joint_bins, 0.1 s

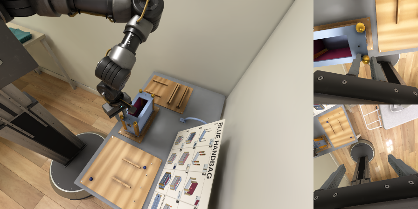R joints 136 27 -95 137 -68 39 -154, 336 -154 516, 0 0 -100, 0 -100 0, 110. L joints 82 40 -116 126 -67 -22 158, 366 262 150, 0 0 -100, -26 -97 0, 25. Torso joints 860. Camera 676 56 735, -29 50 -82, 85 53 2

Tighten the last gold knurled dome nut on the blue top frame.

128 128 128 128 128 128 128 255 129 127 127 127 129 129 82 32 128
